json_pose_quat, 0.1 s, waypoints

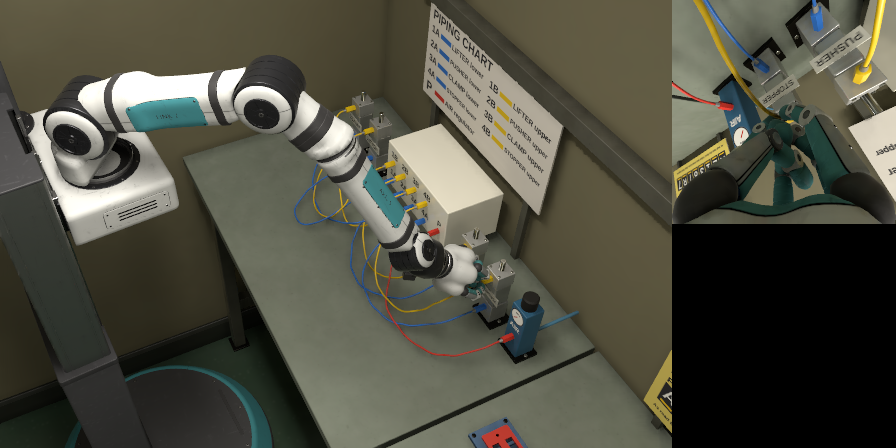R 677 -404 150, 70 -5 -71, 71 -5 70, 24, tips 0 32 89, 9 -7 147, -3 -11 124, 9 -14 107, -8 -7 147. Base. Camera -78 -1137 1398, 34 60 -73, 87 -49 0
{"arm": {"position": [0.677, -0.404, 0.150], "rotation": [0.277, 0.678, 0.630, 0.259], "gripper": 0.024, "thumb": [0.000, 0.032, 0.089], "index": [0.009, -0.007, 0.147], "middle": [-0.003, -0.011, 0.124], "ring": [0.009, -0.014, 0.107], "little": [-0.008, -0.007, 0.147]}, "base": [0.000, 0.000, 0.000]}

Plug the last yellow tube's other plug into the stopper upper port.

{"arm": {"position": [0.681, -0.404, 0.150], "rotation": [0.278, 0.676, 0.630, 0.261], "gripper": 0.030, "thumb": [0.000, 0.028, 0.100], "index": [0.015, -0.007, 0.148], "middle": [-0.012, -0.016, 0.111], "ring": [0.012, -0.016, 0.094], "little": [-0.016, -0.007, 0.148]}, "base": [0.000, 0.000, -0.001]}
